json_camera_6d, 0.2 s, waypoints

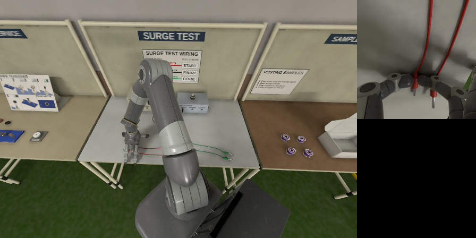R -310 195 1001, -14 66 74, -2 75 -67, 7, tips 0 -18 157, 30 121 161, 0 12 159, -30 121 161. Base. Head -45 50. Camera 895, 0 -64 -77
{"arm": {"position": [-0.310, 0.195, 1.001], "rotation": [0.990, 0.107, 0.089, -0.021, 0.746, -0.665], "gripper": 0.007, "thumb": [0.000, -0.018, 0.157], "index": [0.030, 0.121, 0.161], "middle": [0.000, 0.012, 0.159], "ring": [-0.030, 0.121, 0.161]}, "base": [0.000, 0.000, 0.000], "head": [-0.785, 0.872]}

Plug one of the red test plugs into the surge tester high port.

{"arm": {"position": [-0.310, 0.195, 1.001], "rotation": [0.990, 0.107, 0.089, -0.021, 0.747, -0.665], "gripper": 0.000, "thumb": [0.000, -0.008, 0.151], "index": [0.030, 0.113, 0.166], "middle": [0.000, -0.004, 0.149], "ring": [-0.030, 0.113, 0.166]}, "base": [0.000, 0.000, 0.000], "head": [-0.784, 0.872]}
